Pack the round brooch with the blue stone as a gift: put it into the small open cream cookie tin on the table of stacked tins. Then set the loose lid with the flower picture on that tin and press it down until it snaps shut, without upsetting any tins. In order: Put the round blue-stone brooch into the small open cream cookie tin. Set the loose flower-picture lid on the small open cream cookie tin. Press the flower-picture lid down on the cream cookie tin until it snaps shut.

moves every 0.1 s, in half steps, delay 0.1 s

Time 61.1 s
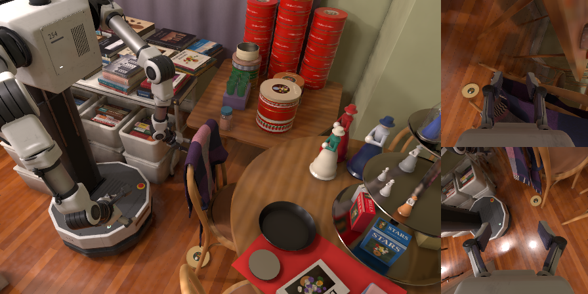C543 R431707395517578560572532438087e394593382 L473758529561573529576435502046e448641515

R460562500467480515500 L481520480499534521500
R466560495467482510500 L480518483499534521500
R473558491465484507494 L481514485501534520503
R477558489462484504500 L482512482500534518503
R485554488462486499496 L480512483501534515497
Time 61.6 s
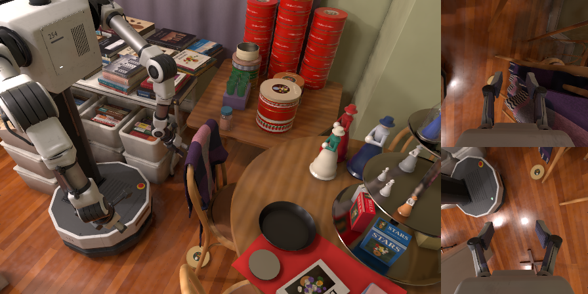C543 R421725393499594534580521443076e402599389 L468764524552585511584452474049e450640517

R494550488461488495500 L481510485501536515500
R499548485462490492496 L481510485501536515500
R506544486463490490500 L483508484502536513500
R510540488463490485497 L481506485501536511500
R512534494464488482500 L482504487501538511500
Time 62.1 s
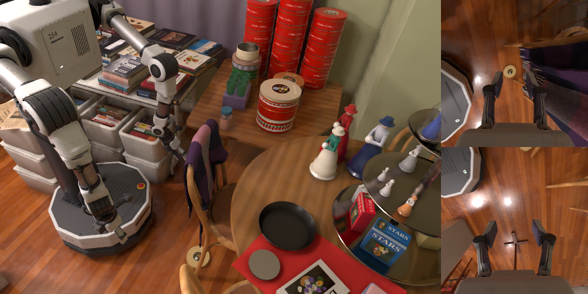C543 R421738389503600502586498449065e409607396 L463767519542591498576463447045e452640519

R518532500467488479496 L484502486500538509500
R523526506470486477500 L484502486499538507500
R526520511474484475497 L484500486499538507500
R529516521476480474500 L484500486501538506500
R530514532479478472500 L486498487500538504500
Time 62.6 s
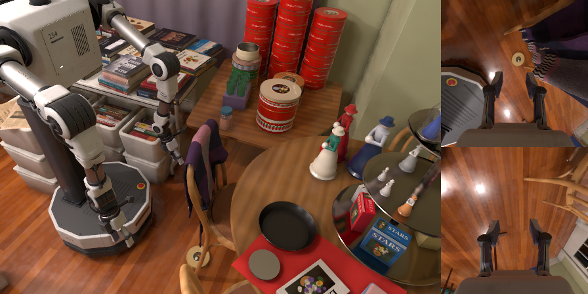C543 R426745389521595479588472462057e413615402 L459768515533593486559468425045e453639520

R532512544484478472497 L486498487499538503500
R533508555488476472495 L487496488496538502500
R533504564492474471500 L486494487496538502500
R532502571495474469497 L489494488498538501500
R527500578501474470500 L488492486497538499500
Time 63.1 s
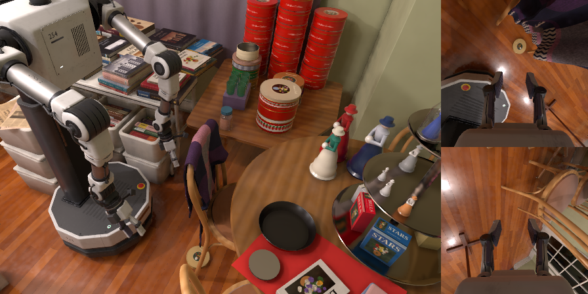C543 R434748401548584474584447486052e417625412 L456767511525594476530469410045e454639522

R523498585503472471500 L488492486495538498500
R518494592507472470500 L486490487495538498500
R514492594510474470496 L487490488496538497500
R509490592510478472500 L489488488495538496500
R506488582512480476500 L487488488494538496500
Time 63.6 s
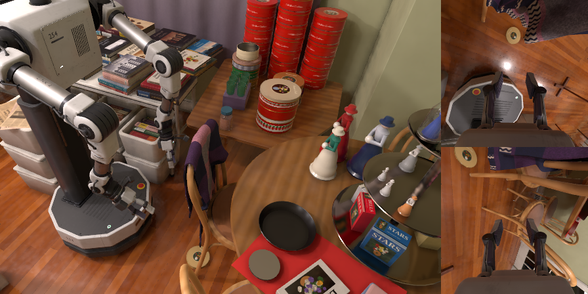C543 R440748424572568491569427502045e418635422 L453765507516593466497466406045e456637523

R501488564511484481500 L487486488494538496500
R499492541507490487500 L487486488494538496500
R498496519 L487484488491538496500
R500498504501498497503 L487484488490538494500
R500498500 L486484489490536494500
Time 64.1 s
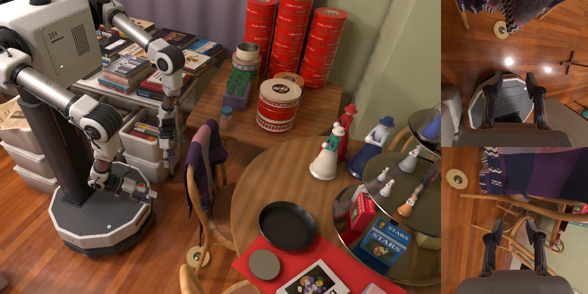C543 R441746438581558504558418503045e418640427 L450762504506590457464462415045e457635524

R498498501500500500496 L484482490491536496500
R498498501500500500500 L485480492491536496500
L486482494490536494500
L486482494490534494500
L486484494491530496500
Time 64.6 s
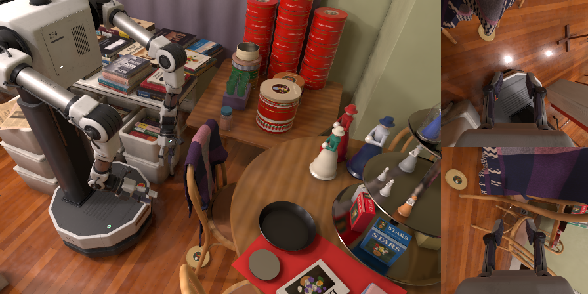C543 R441746438582557505557418503044e418640427 L447757502496586450436459435045e459633526

L489488497492522497500
L490492498495514498500
hold
hold
L498498501
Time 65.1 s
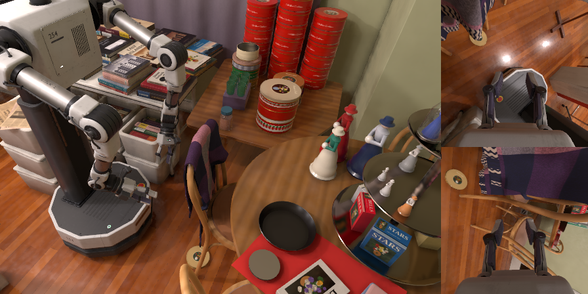C543 R441746438582557505557418503044e418640427 L444755501489584447425458449045e460631526

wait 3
R498498501
R498496501
hold
R498498501
hold
hold
R498500501 L498500501
R498506501e499508498 L498506501e501508502
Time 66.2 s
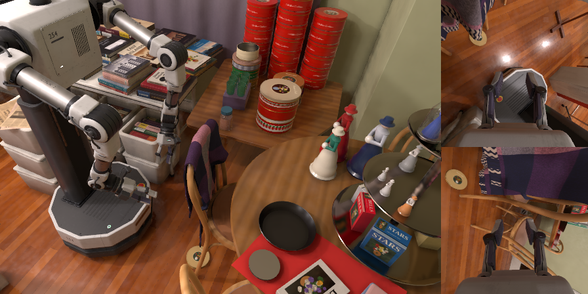C543 R441746438582557505557418503044e418640427 L444755501489584447425458449045e460631526

R498514501e499516498 L498514501e501518502
R498522501e499526498 L498522501e500526500
R498530501e500534500 L500530500e500534500
R498540501e500542500 L500540500e500542500
R500546500e497548499 L498546501e499548503
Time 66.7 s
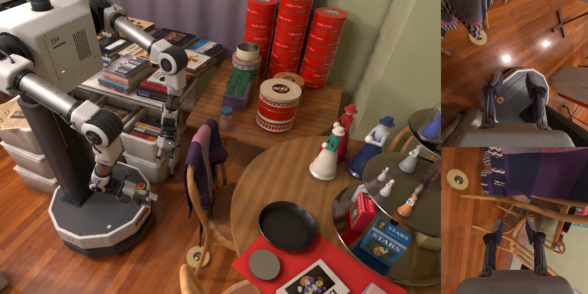C543 R441752438582557505557418503044e418645427 L444761501489584447425458449045e460636526

R500548500e496550500 L498548501e497552504
R498544501e497546499 L498544501e499546503
R496542502e500544500 L498542501e500546500
R498542501e500546500 L498542501e500546500
R500544500e500546500 L498544501e500548500
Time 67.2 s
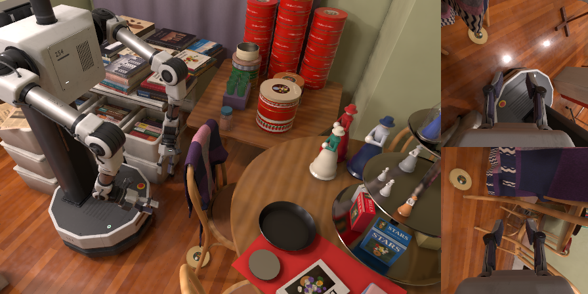C543 R441765438582557505557418503044e418659427 L444775501489584447425458449045e460651527

R500544500e500546500 L500542500e500546500
R498544501e500546500 L500544500e500546500
R498544501e500546500 L498544501e500546500
R498544501e500546500 L498544501e500548500
R500544500e500546500 L498544501e500548500
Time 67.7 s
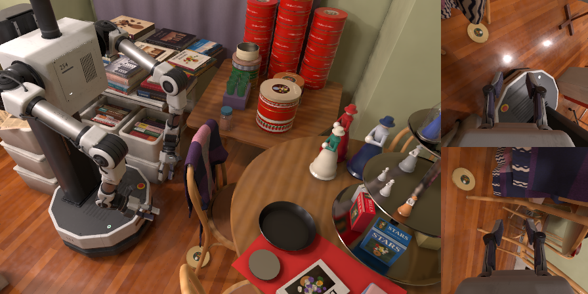C543 R441776438582557505557418503044e418669427 L444786501489584447425458449045e460661527

R498544501e500548500 L498546501e499548503
R498542501e500544500 L498542501e500546500
R498542501e500544500 L500542500e500546500
R500540500e500544500 L500540500e500544500
R500542500e500544500 L498542501e500546500
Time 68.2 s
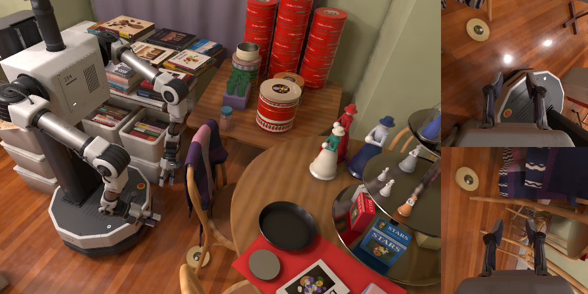C543 R441789438582557505557418503044e418683427 L444799501489584447425458449045e460675527

R500544500e500546500 L498544501e500546500
R498544501e500546500 L498544501e500548500
R498546501e498548501 L498546501e498548501
R498540501e500544500 L498540501e500544500
R498542501e500544500 L498542501e500544500
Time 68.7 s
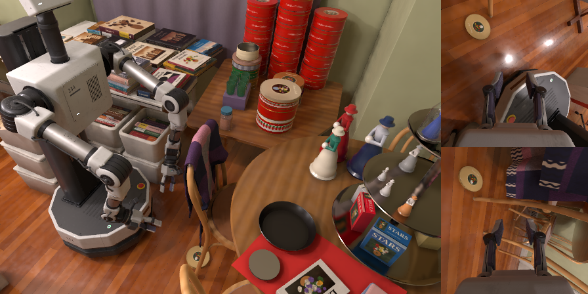C543 R441800438582557505557418503044e418693427 L444810501489584447425458449045e460685527

R500542500e500544500 L500542500e500546500
R500542500e500546500 L500542500e500546500
R500542500e500544500 L500542500e500546500
R498544501e500546500 L498544501e498548501
R498542501e500546500 L498542501e500546500
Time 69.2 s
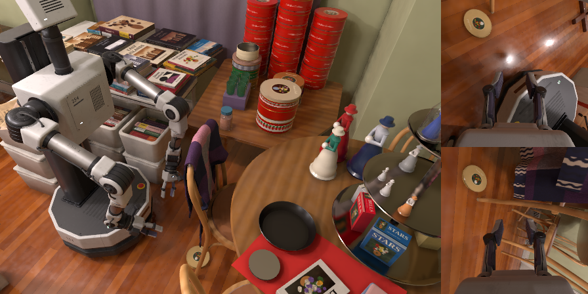C543 R441812438582557505557418503044e418704427 L444821501489584447425458449045e460696527

R498538501e502540499 L498538501e502542499
R500530500e504534498 L500530500e504534498
R500520500e502524499 L500522500e502524499
R500512500e500516500 L498512501e500516500
L498504501
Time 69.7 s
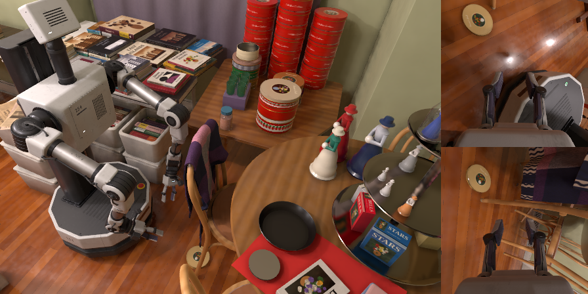C543 R441820438582558505557418503044e418714427 L444829501489584447425458449045e460706526

hold
hold
R498500501
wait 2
R500504500e500508500 L498504501e500508500
R500512500e500516500 L498514501e500516500
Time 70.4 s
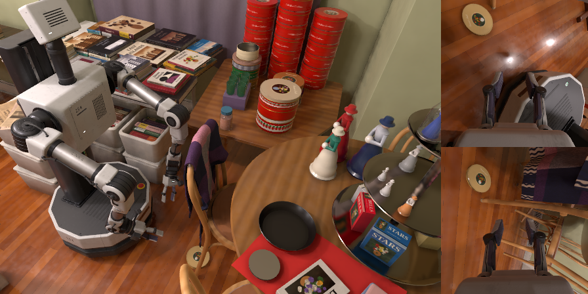C543 R441821438582557505557418503044e418715427 L444830501489584447425458449045e460707526

R500522500e500524500 L500522500e500526500
R500530500e500532500 L500530500e500534500
R498538501e500542500 L500538500e500542500
R498546501e498548501 L498546501e498550501
R500554500e496556500 L498554501e497556504
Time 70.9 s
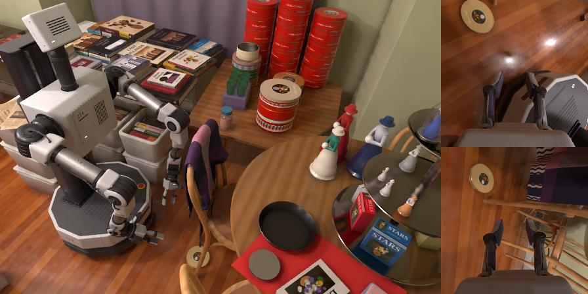C543 R441830438582557505557418503044e418724427 L444839501489584447425458449045e460716527

R500554500e496556500 L498554501e497556504
R498550501e496552500 L500550500e498554501
R498542501e500544500 L500540500e500544500
R498538501e500542500 L500538500e500542500
R498540501e500544500 L500542500e500546500
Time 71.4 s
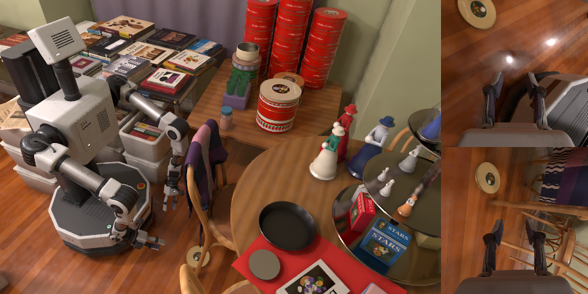C543 R441842438582557505557418503044e418735427 L444851501489584447425458449045e460727527

R500544500e500546500 L498544501e498548501
R500542500e500544500 L498542501e500544500
R500542500e500544500 L500540500e500544500
R500544500e500546500 L500544500e500548500
R498544501e500548500 L500546500e498548501
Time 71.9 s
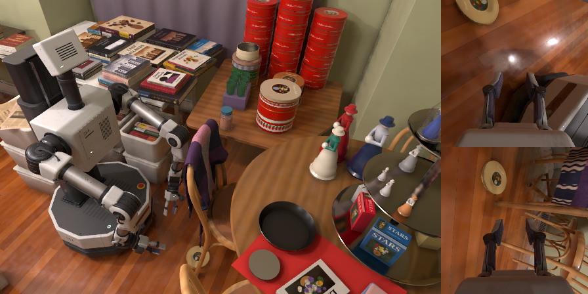C543 R441854438582557505557418503044e418746427 L444863501489584447425458449045e460738527

R498542501e500546500 L498542501e500546500
R500542500e500544500 L500540500e500544500
R500542500e500546500 L500542500e500546500
R500544500e500546500 L498546501e498548501
R500542500e500544500 L498542501e500546500
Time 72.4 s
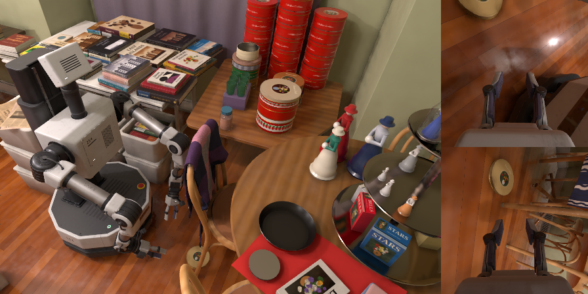C543 R441867438582557505557418503044e418760427 L444876501489584447425458449045e460752527

R500542500e500546500 L500544500e500546500
R498544501e500548500 L500544500e500548500
R498546501e498548501 L500546500e500548500
R500544500e498548501 L500544500e498548501
R500542500e498544501 L498542501e498546501
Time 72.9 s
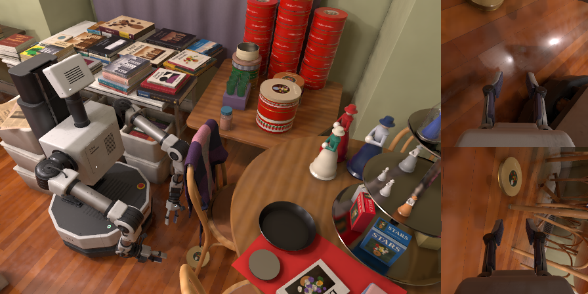C543 R441877438582557505557418503044e418770427 L444887501489584447425458449045e460762527

R500536500e500540500 L500536500e500540500
R500534500e502538499 L500534500e502538499
R500530500e504534498 L500530500e503534496
R500522500e502526499 L500522500e501526497
R500512500e500516500 L499512498e502516499
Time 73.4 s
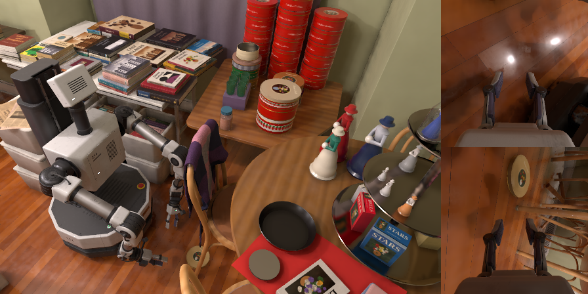C543 R441887438582558505557418503044e418780427 L444896501489584447425458449045e460772527

L499504498
L498502501
hold
hold
R504502503505502497500 L512502494500506496500
R508504507511504495500 L529504487498512492505
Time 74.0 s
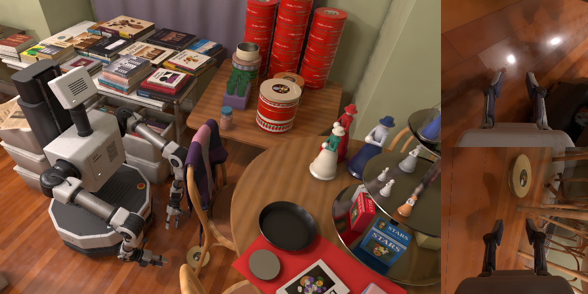C543 R441888438582557505557418503044e418782427 L444897501489584447425458449045e460774526

R514508511515506490500 L545506479498516487500
R518510513519508488500 L559508474501520484509
R522510516523510488500 L570510469502524481500
R524510517527512486500 L575510466500526478504
R527510518529512485500 L578510464501526475500
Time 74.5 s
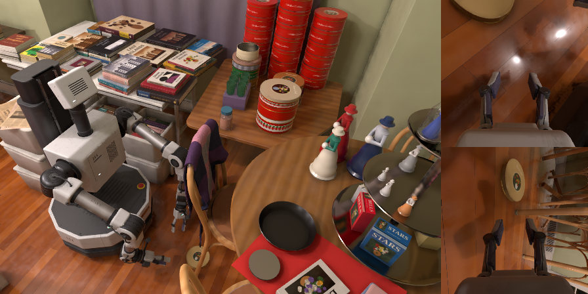C543 R446890441587549508549414485044e416789430 L459900494490585448412469465057e460775527

R527512518529512485503 L578510464501524475505
R527512518528512484500 L578510464501524475500
R526512516526512485500 L573510467500524473500
R521510514523510488495 L566508471499520476503
R518508513521510489500 L557506475498516479504
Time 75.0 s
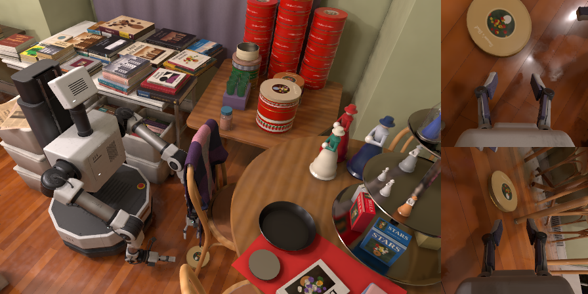C543 R452893445593536509536415461047e413797434 L477903486497587450402488484064e458781527

R513504509516508492500 L541504484500512482500
R507502505509504495500 L526502489501508488500
L511500495
R501500502502500499500 L504498498499500498500
hold
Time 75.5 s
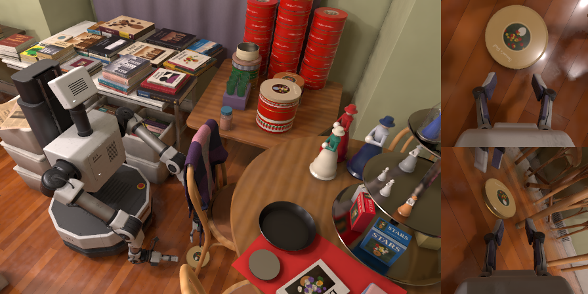C543 R455895447595529507529419449042e410801437 L487904482502587450400500495068e456786528

hold
hold
hold
L497498499
hold
L497498499
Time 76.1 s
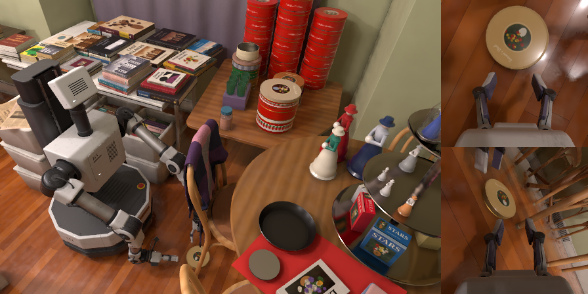C543 R456895448595529508529419448042e410801437 L487904481503587450400500494068e456786528

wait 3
L498500501
L497504499
L496508497
L496508497
L497510499
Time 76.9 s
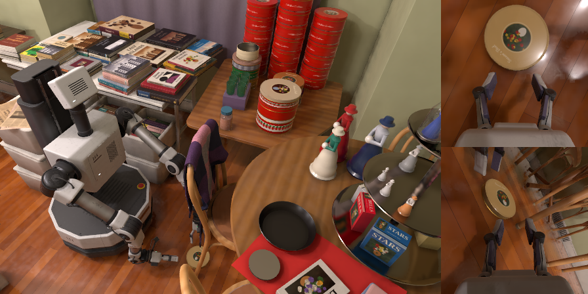C543 R456895448595529508529419448042e410801437 L486905481503587450400500495068e455788528

L499508498
L498508496
L498508496
L498510496
L500508496
